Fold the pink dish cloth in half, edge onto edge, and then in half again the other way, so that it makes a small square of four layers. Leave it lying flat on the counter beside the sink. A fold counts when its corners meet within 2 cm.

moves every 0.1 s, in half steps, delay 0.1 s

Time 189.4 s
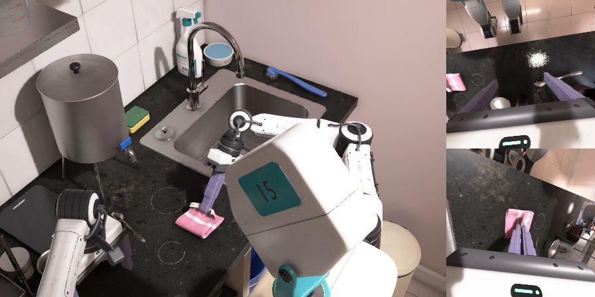C543 R485780481462577448455436438003e583729497 L437738395500600500445500417128e436687322

hold
hold
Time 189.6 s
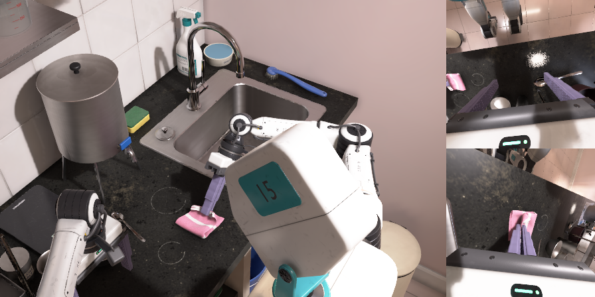C543 R485782481462577448455436438014e583729497 L437738395500600500445500417128e436687322

R500500500503500497500
R503504503517500487500
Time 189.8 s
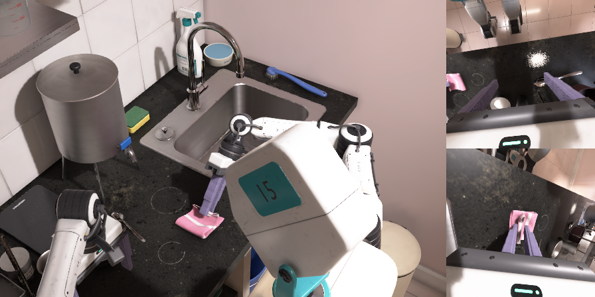C543 R485782482462577448455436438018e583729497 L437738395500600500445500417128e436687322

R506506507534498476500
R507506509541498470500
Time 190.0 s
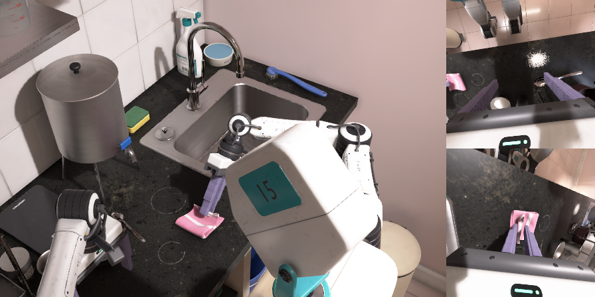C543 R485782482468584456451445432018e580728498 L437738395500600500445500417128e436687322

R507508511541500468500
R507510509541502470500
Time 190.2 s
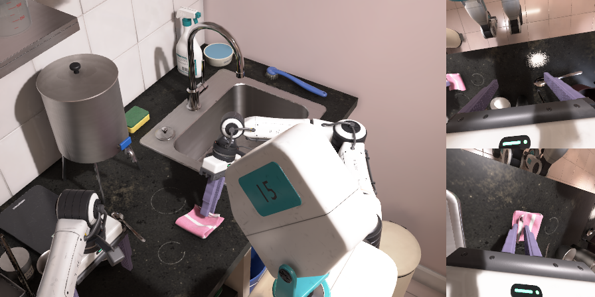C543 R486783483478593470446463425018e574725498 L437738395500600500445500417128e436687322

R507506511540500472500e441476499
R514502520534500476500e454476498
